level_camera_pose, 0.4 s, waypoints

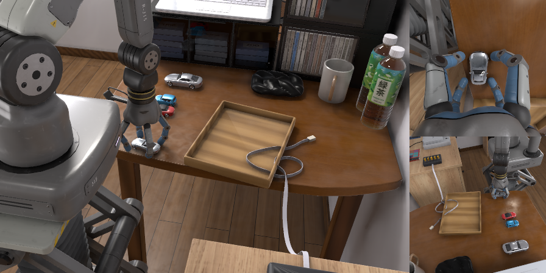R -119 631 794, 0 100 0, 93 1 36, 62, tips 0 -38 123, 38 0 123, 0 38 123, -38 0 123. Camera 1366, 2 61 79, 100 -4 0
R470658448500600500593501536062t500500500i500500500m500500500r500500500

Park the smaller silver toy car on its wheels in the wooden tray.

R470658448500600500593500536044t500510499i488500499m500488499r512500499
